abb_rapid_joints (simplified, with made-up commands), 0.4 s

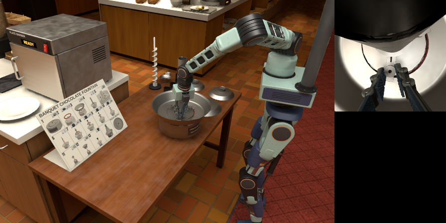R joints -68 67 -51 109 65 37 36, 466 166 141, 12 -18 -98, -82 -57 0, 23. Torso joints 447. Base. Camera 151 1313 923, 27 -80 -54, -95 -33 1
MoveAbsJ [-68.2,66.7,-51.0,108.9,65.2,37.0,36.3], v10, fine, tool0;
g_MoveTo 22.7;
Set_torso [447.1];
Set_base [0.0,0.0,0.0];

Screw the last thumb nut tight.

MoveAbsJ [-68.7,73.7,-57.2,100.9,62.6,51.0,72.8], v80, fine, tool0;
g_MoveTo 16.8;
